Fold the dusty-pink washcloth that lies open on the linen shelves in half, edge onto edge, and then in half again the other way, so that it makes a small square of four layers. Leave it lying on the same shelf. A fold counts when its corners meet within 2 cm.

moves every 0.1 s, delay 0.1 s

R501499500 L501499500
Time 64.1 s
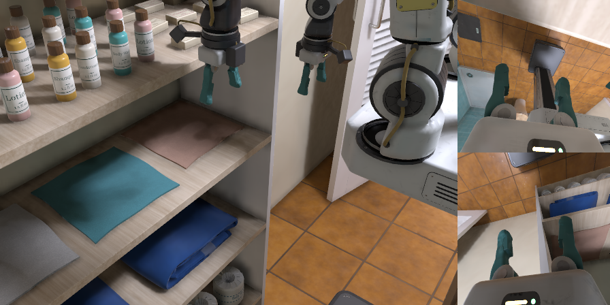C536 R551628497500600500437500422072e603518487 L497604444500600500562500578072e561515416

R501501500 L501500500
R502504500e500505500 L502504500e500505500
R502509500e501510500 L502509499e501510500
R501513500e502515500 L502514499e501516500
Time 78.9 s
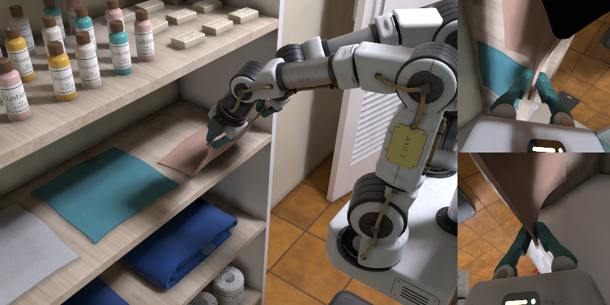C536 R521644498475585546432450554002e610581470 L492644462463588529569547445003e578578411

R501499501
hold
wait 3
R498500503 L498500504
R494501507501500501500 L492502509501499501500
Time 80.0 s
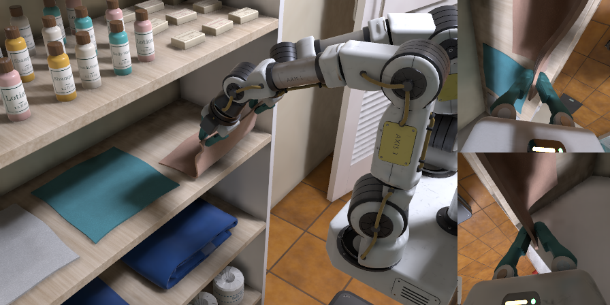C536 R516645503473584548433448553002e605583465 L486645468460586531568551447003e572577414

R480514520501498502500 L481520520501498500500
R482517519500498501500 L483522518499498499500
R484519517499499499500 L485523516498499498500
R486520515498499498500 L487522513497500497500
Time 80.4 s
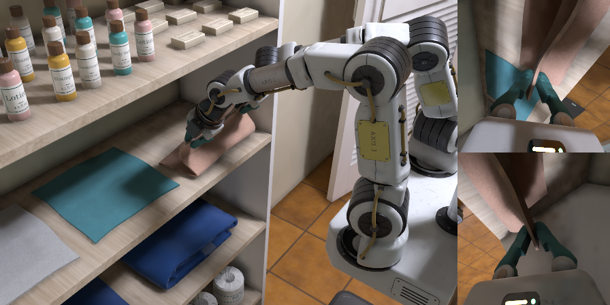C536 R507651512471583548432447551002e595588464 L478654476459586531569551449003e559579419

R488520512497499498500 L490520510497499496500
R490519511497499497500 L492518507497499496500
R492517508497499496500 L495512505497500496500
R494515506497500496500 L497507503
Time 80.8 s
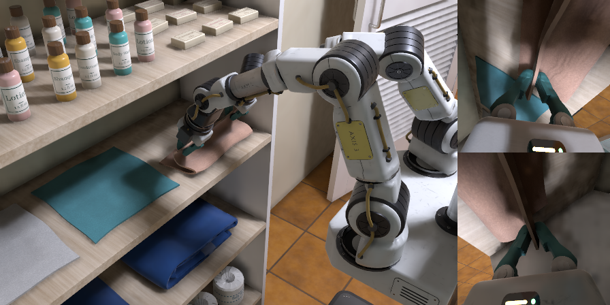C536 R501660518475586545429452552002e584595468 L472663481464589526572545447003e547583425

R496511504497500497500 L499503502499500499500
R498506503
R500502502 L502499500
hold
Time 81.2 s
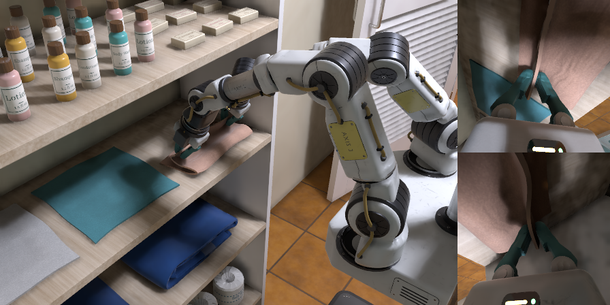C536 R499664519478588542428456554002e581597469 L471665482465590525573543447003e546584426

hold
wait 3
R501499500500500499516 L501499500500500500515
hold
L501498500
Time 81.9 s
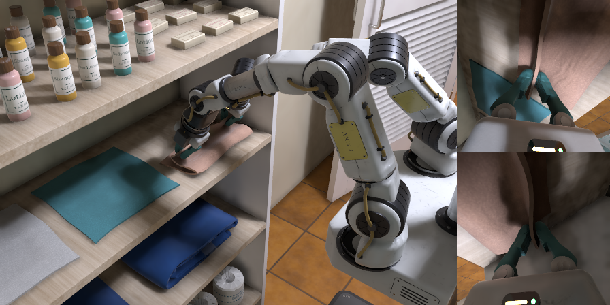C536 R499664519478588542427457553002e581597469 L471665482465590525573543447003e546584426

R501499499
R501497499
R501495499500500502500 L501498500
R502491500502500504500 L501497500501500501500
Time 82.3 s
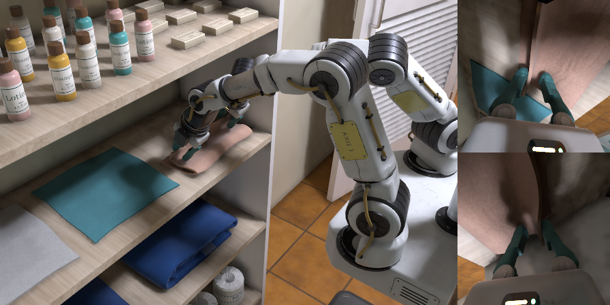C536 R499664519479588542427457553018e581597469 L471665482465590525573543447018e546584426

R503488499504501506500 L502495500
R505484497505502507500 L502491499503501504500
R506483496505502507500 L503487499504502506500
R507486495505502505500 L504483497505502507500
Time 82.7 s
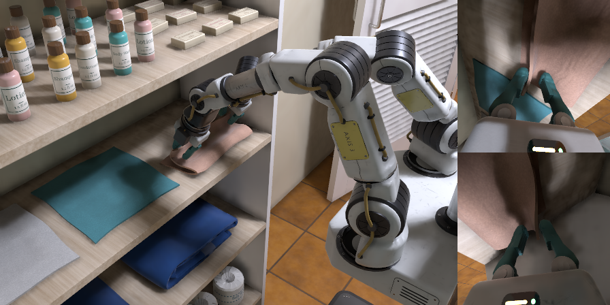C536 R499660519473584546431449552018e584595467 L471663481464589527572545447018e547583425

R507491496503502504500 L506483496505502507500
L507487495505502506500
R502498499 L507491496503502504500
hold
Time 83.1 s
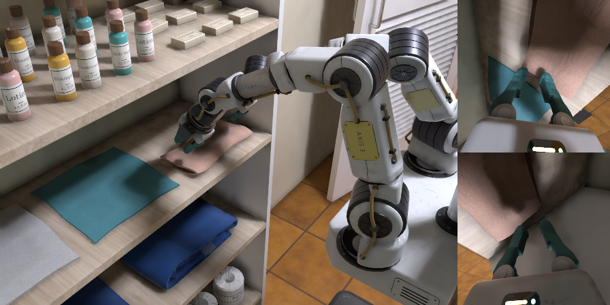C536 R501656517469581551436443551018e588593464 L473657480456583534565556449018e554580421

hold
hold
hold
R507499496500500499538 L503499501501498498540
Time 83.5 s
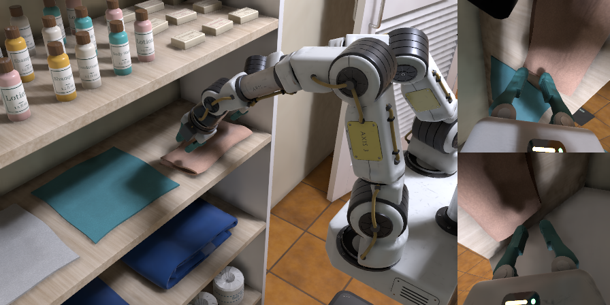C536 R501656517469581551436443552018e588593464 L474656479455582536564557449018e555580420

R514499491499500497500 L505499503502497496540
R524500482497500495500 L507500507503494492540
R533501475495500494500 L508501510504492488540
R539502471493500493500 L509502511505490486540
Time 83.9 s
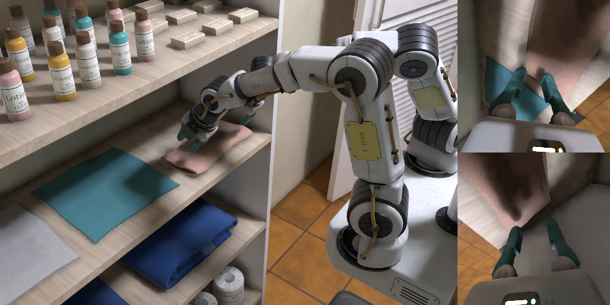C536 R508656512473583548433448553047e592590463 L475656481460585536572553455032e555580420

R542502470492499494500 L510502511505489486528
R544503472491498496500 L511502512505489485500
R545504478490497499500 L511501512506489485500
R545506490489497500500 L511503512506489485500
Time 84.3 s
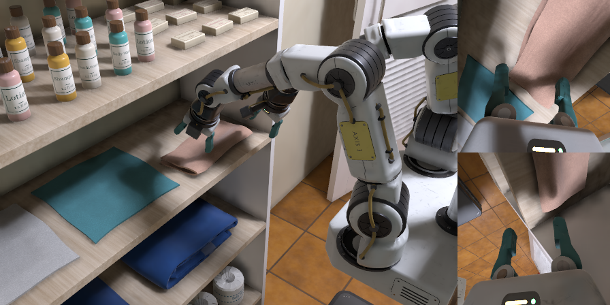C536 R527658499477590536429459557056e611580470 L480658486474589537589537472072e551582423

R544508502488496500500 L511504512505489485500
R542509516489497498500e538498562 L511506513505489485500
R540507527490498496500e534503544 L511506513505489485500
R537505532491499494500e527503523 L511507512506489485500
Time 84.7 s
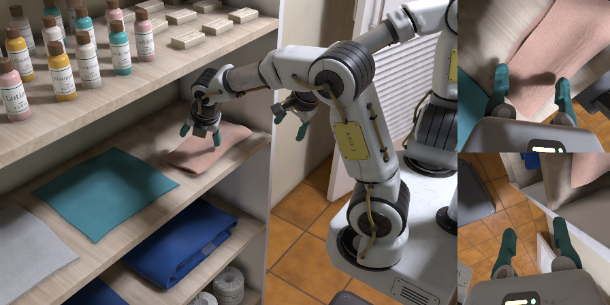C536 R541661503476594523426467559056e623578490 L483660491486591540597521487072e548583424

R533503532492500493500e518502509 L510507511506490486500
R524502525494500494500e509500499 L508510509504492489500
R516501517497500495500e502499495 L506512506503494491500
R508500509 L504510503
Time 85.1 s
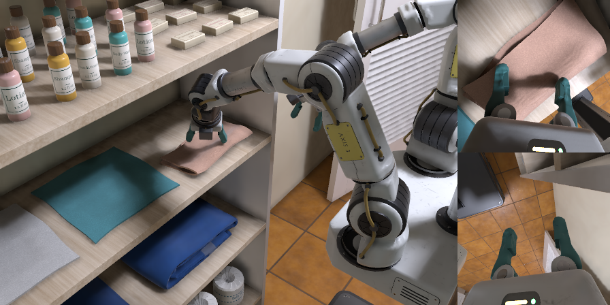C536 R553662514483598513423479561056e632579496 L487664495497590544600503501072e544585426

L502508500501499498500
hold
hold
L500499500
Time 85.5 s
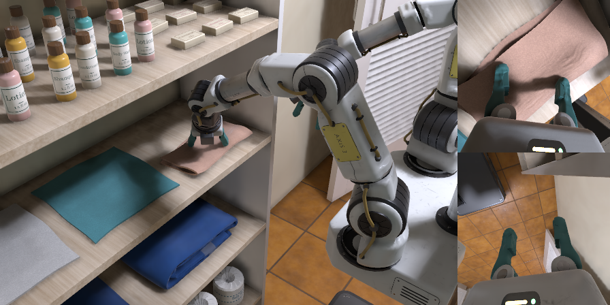C536 R554662516485598513423481561056e632579495 L487667496499589546600500503072e542586427

hold
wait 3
L501500499
R501499499499500500500 L501501499
L501503499
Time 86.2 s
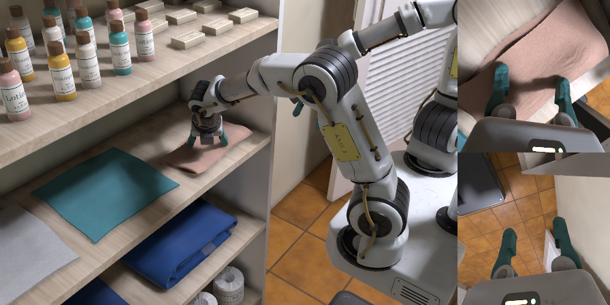C536 R554662516485598513423481561056e632579495 L487667496499589546600500503072e542586427

L500503499500499500500
L500503500500497500500
L500503500500494500500
R501500500 L499502501500489500500
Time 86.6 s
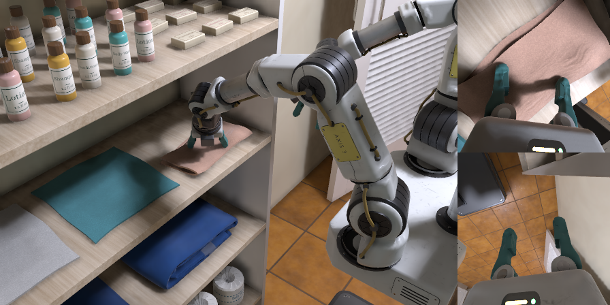C536 R554662516485598512423481561056e632579495 L487668496497589546600500507072e542586427

L497501501500485500500
L497501502500482500500
L496501503500480500500
L497501503500480499500
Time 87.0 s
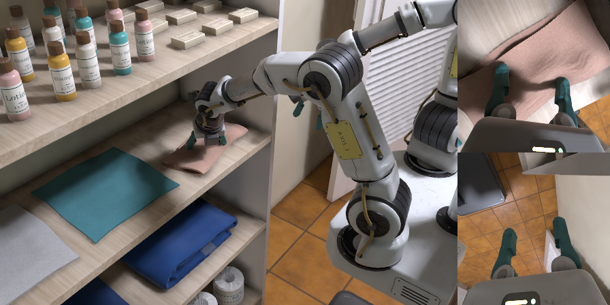C536 R554663516485598512423481561056e631579495 L486668497486589544596501530072e545585429

L497501503500480499500
L497501502500479500500
L497500502500479500500
L498500502500479500500
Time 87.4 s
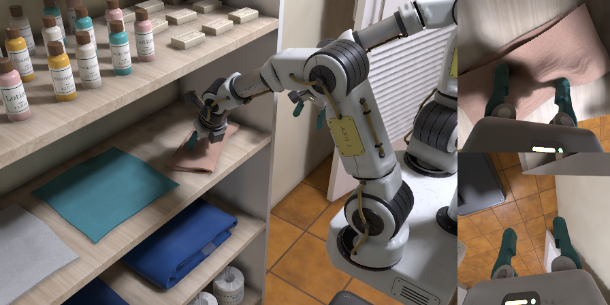C536 R554663516485598512423481561056e631579495 L484668498476589539586500552072e547585431

L498501502500480499500
L498501501500480499500
L498501501500480500500
L499501501500479500500
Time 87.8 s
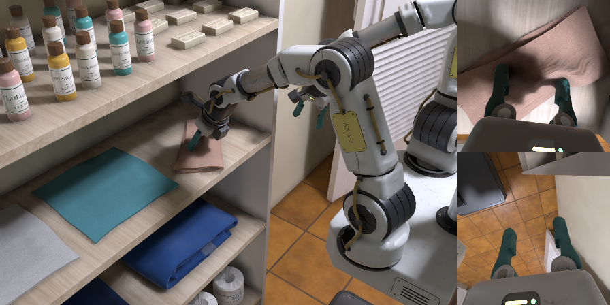C536 R554663516485598512423481561056e631579495 L483668499467589531568500573072e550585435

L500501500500479500500
L501501500500479500500
L501501500500480500500
L502501499500480500500
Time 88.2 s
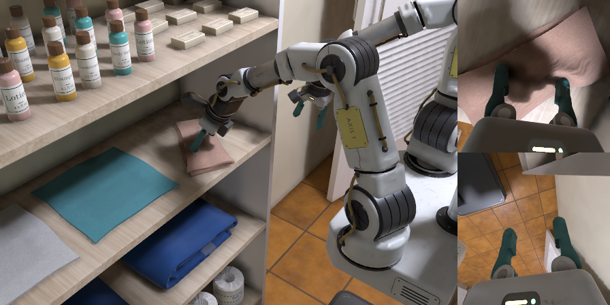C536 R554663516485598512423481561056e631579495 L483668500459589520545500589072e554586440

L503501498500480500500
L504501496501479500500
L505501495501479500500
L506501495500480500500
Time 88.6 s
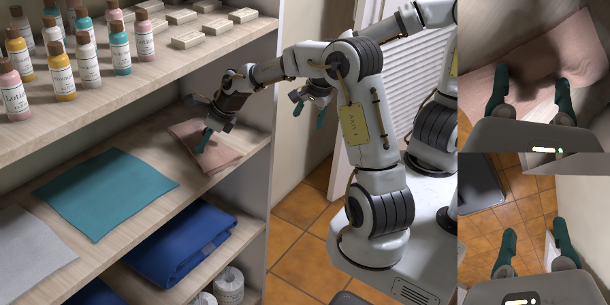C536 R554663516485598512423481561056e631579495 L484668499455589509519500598072e557587444

L506501495500482499500
L505501496500486499500
L504501497500490500500
hold
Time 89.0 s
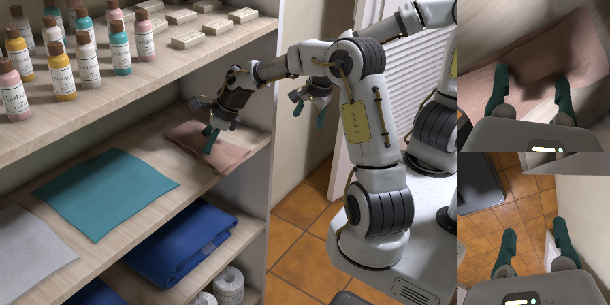C536 R554663516485598512423481561056e631579495 L485668497455589498497500600072e559589447

hold
hold
L501498499501499500490
L501494498501499500490
L502490496502498499490
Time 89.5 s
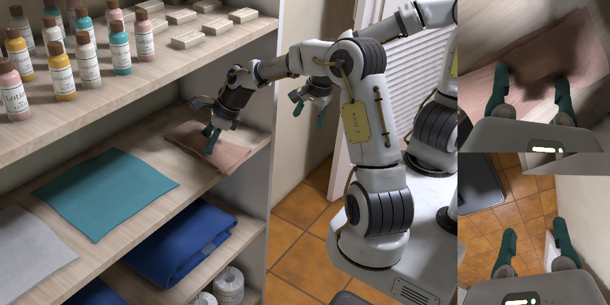C536 R554663516485598512423481561056e631579495 L486668497454589497494500600072e560589448

L503487494504497499500
L504488491508494499490
L505491488511490498500
L506494486513488497500
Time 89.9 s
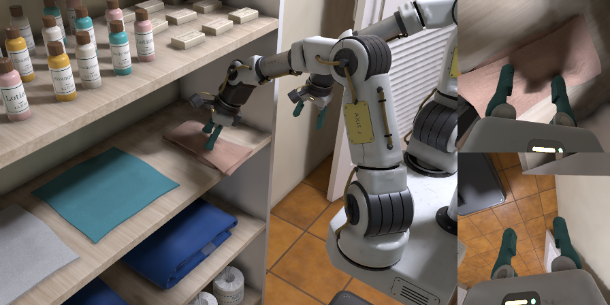C536 R554663516485598512423481561056e632579495 L487664495455589501489494599056e561586444

L507495485514488497500
L507495485514488498500
L506495485514488498500
L506496485514488497500
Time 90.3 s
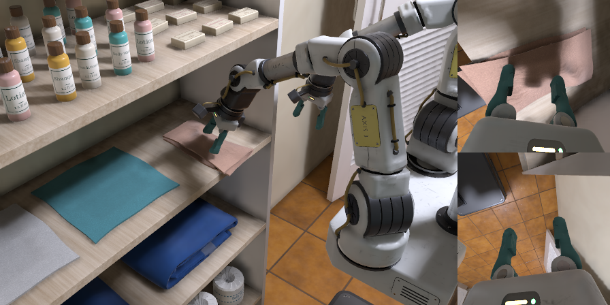C536 R554663516485598512423481561056e631579495 L489662490458590511472476593056e563582435

L506496484514487497500
L508496484514487497500
L510497484514487497500
L513500483514488498500
